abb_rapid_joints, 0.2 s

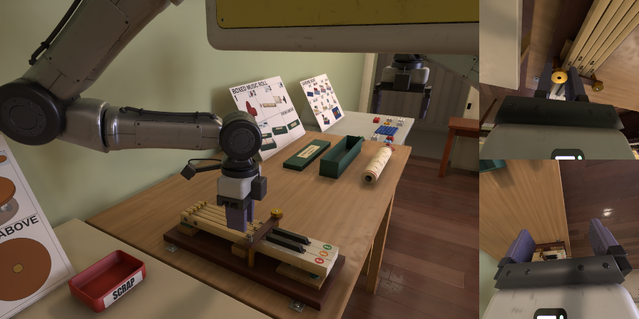R joints 48 3 -53 84 41 -110 57, 517 24 270, 0 0 -100, 0 -100 0, 94. L joints -36 43 -36 139 6 -85 153, 89 224 118, 0 0 -100, 99 17 0, 25. Torso joints 517. Camera -351 -65 455, 78 51 -37, 54 -84 -1
T_ROB_R: MoveAbsJ [47.6,3.1,-53.5,83.9,40.8,-109.7,57.3], vmax, fine, tool0;
T_ROB_R: g_MoveTo 94.0;
T_ROB_L: MoveAbsJ [-35.9,43.3,-35.8,138.6,6.3,-85.4,152.9], vmax, fine, tool0;
T_ROB_L: g_MoveTo 25.0;
Set_torso [517.5];

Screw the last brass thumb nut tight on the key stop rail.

T_ROB_R: MoveAbsJ [47.6,3.1,-53.5,83.8,40.8,-109.6,57.3], vmax, fine, tool0;
T_ROB_L: MoveAbsJ [-34.4,38.8,-38.4,138.2,3.1,-88.5,152.3], vmax, fine, tool0;
T_ROB_L: g_MoveTo 21.4;
